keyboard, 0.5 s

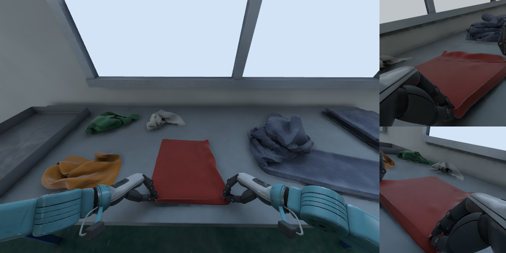R 129 446 172, -52 86 -6, -34 -14 93, 0, tips 16 43 123, 22 54 126, 4 53 125. L -123 447 171, 51 86 -6, -34 14 -93, 0, tips 16 -45 125, 22 -53 127, 4 -50 124. Base. Head 0 40. Camera 466, 0 64 77, 100 0 0

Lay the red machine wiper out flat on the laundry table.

R> z11 thumb 0 -5 0 index -2 3 0 middle 0 2 0 L> z13 thumb -2 12 1 index -1 -5 1 middle 1 -4 1
